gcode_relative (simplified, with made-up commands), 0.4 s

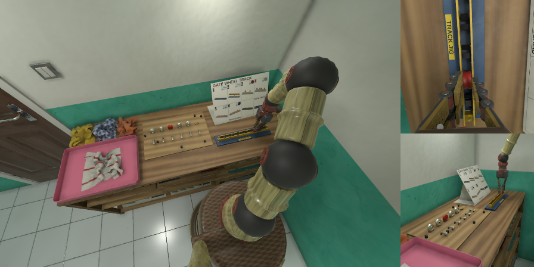R 500 -341 68, 0 0 -100, 100 0 0, 16. Base. Camera 44 170 932, 50 -13 -85, -25 -97 0

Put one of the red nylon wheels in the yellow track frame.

G91 G1 X0.1 Y0.1 Z0.1 A0.0 B0.0 C0.0 S31.7
